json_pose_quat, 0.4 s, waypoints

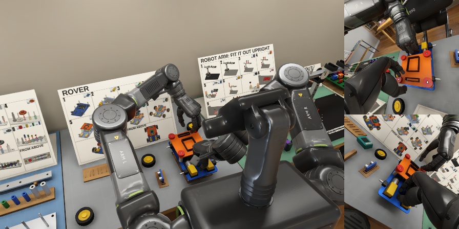R 330 -10 65, 1 1 -100, 99 15 1, 0, tips 15 36 124, 16 57 126, 6 44 74, -9 40 67, -21 39 60. L 479 -19 117, -3 -2 -100, 80 60 -4, 32, tips 8 -20 124, 21 -68 125, 4 -67 125, -11 -43 56, -22 -42 51. Base. Camera -156 249 758, 73 -23 -64, -30 -95 0
{"right": {"position": [0.330, -0.010, 0.065], "rotation": [0.001, -0.651, -0.759, -0.008], "gripper": 0.000, "thumb": [0.015, 0.036, 0.124], "index": [0.016, 0.057, 0.126], "middle": [0.006, 0.044, 0.074], "ring": [-0.009, 0.040, 0.067], "little": [-0.021, 0.039, 0.060]}, "left": {"position": [0.479, -0.019, 0.117], "rotation": [0.006, -0.448, -0.894, 0.017], "gripper": 0.032, "thumb": [0.008, -0.020, 0.124], "index": [0.021, -0.068, 0.125], "middle": [0.004, -0.067, 0.125], "ring": [-0.011, -0.043, 0.056], "little": [-0.022, -0.042, 0.051]}, "base": [0.000, 0.000, 0.000]}

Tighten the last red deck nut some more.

{"right": {"position": [0.329, -0.013, 0.055], "rotation": [0.001, -0.651, -0.759, 0.000], "gripper": 0.004, "thumb": [0.015, 0.033, 0.125], "index": [0.014, 0.060, 0.126]}, "left": {"position": [0.480, -0.040, 0.116], "rotation": [0.007, -0.300, -0.954, 0.021], "index": [0.021, -0.068, 0.126], "ring": [-0.010, -0.042, 0.056]}}
